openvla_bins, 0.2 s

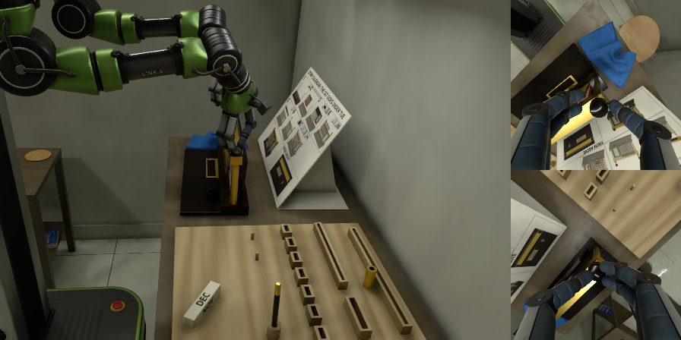R -41 -58 1004, -7 87 48, -60 35 -72, 10, tips 0 -12 141, 12 14 144, -12 15 145. L -86 -208 1284, -7 88 48, 60 -35 73, 36, tips 0 27 146, 12 -25 147, -12 -27 147. Base. Camera 1423, 7 -87 -48

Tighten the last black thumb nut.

128 128 128 128 128 128 1 128 128 128 128 128 128 128 128 128 129 128 128 128 128 128 40 128 125 128 128 130 128 128 126 128 128 128 128
